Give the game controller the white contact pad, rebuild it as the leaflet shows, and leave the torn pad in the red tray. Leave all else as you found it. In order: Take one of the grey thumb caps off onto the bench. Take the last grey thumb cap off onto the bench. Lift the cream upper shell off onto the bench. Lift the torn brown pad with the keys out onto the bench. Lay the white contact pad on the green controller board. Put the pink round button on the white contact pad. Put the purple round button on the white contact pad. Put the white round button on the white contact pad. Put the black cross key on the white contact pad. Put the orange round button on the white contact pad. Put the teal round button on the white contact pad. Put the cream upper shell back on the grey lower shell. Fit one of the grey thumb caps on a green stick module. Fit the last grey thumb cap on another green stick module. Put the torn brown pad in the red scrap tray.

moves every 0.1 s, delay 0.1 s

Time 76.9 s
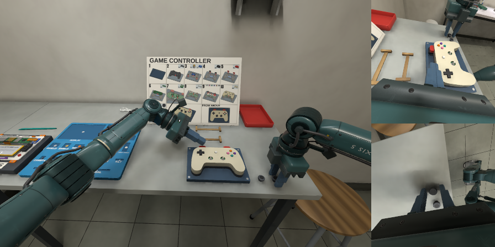C535 R568611329501600499495499400033e619556274 L515599360584550479476501403000e435574304 E500536

R500487500 L501503501
R498485502500500500507e500492503 L500502501
R488480505 L499503501
R478476507500500500509 L500503501
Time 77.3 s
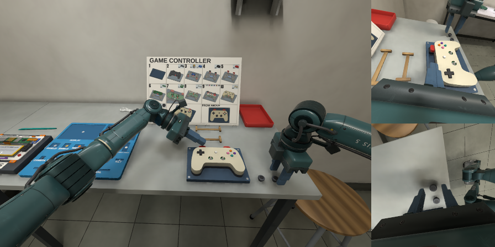C535 R568606329500600499496499400043e619554274 L515600360584550479476501403000e435574304 E500536

R473477509 L500504500
R472480511500500500511 L499504500
R470487512 L499504500
R469494513500500500512 L499505500
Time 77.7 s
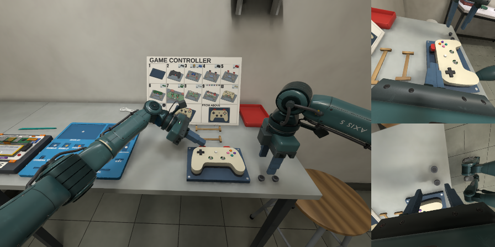C535 R557596333500600499496500400061e612551284 L515601360584550479476501403000e436574304 E500536

R468498514 L499506500
R467499515500500500512 L499507500
R466500514
R467500514501500500509
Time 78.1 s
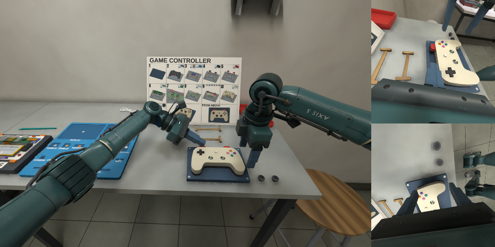C535 R543594339501600499496499400081e601551294 L515601360585549479476501403000e436574304 E500536

R469500513
R472500511
R478502510
R485505508
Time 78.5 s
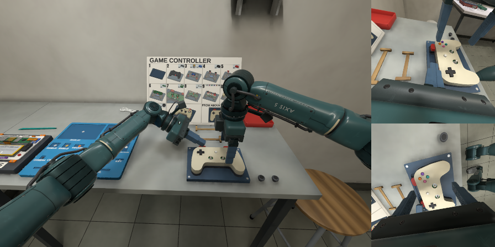C535 R529594345501600500496500400090e589551302 L515601360585549479476501403000e436574304 E500536

R490505506
R492505505
R495503503
hold
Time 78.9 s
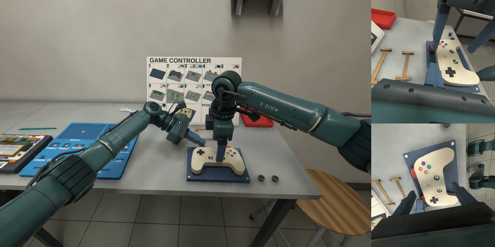C535 R524595348501600500496500400090e584552304 L515601360585549479476501403000e436574304 E500536

hold
R500504500500500500503
R500508500
R500511501
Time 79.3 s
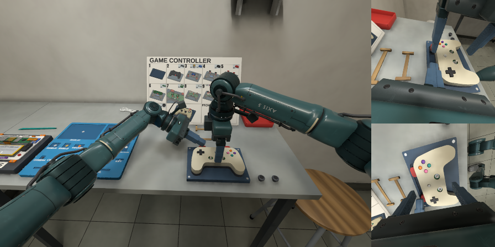C535 R523597348501600500496500400093e583552304 L515601360585549479476501403000e436574304 E500536

R501513501499500500493
R500514501
R500513501
R500511501
